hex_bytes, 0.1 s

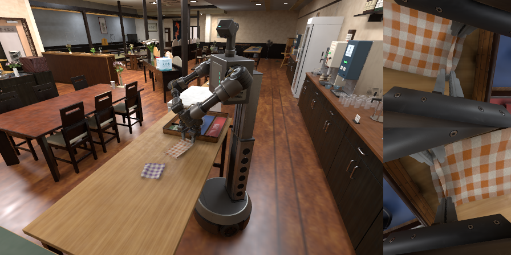R -65 808 1408, 0 100 0, -53 0 -85, 2. L 16 815 1358, -16 98 10, 52 0 85, 11. Base. Camera 841, 0 45 89, 100 0 0

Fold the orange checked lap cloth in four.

7FE80C7F2800800800F777FC7F37D8800800800F1A800800800
